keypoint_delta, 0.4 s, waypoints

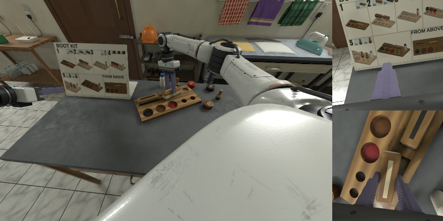R 31 421 535, 12 96 -26, -62 28 73, 39. L -499 325 415, 8 54 84, 100 0 -9, 0. Base. Head -40 49. Camera 1278, 0 75 66, 100 0 0

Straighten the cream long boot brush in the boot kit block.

R506492491476515526496498521 L500500500500500500500500500 B500500500 E500500
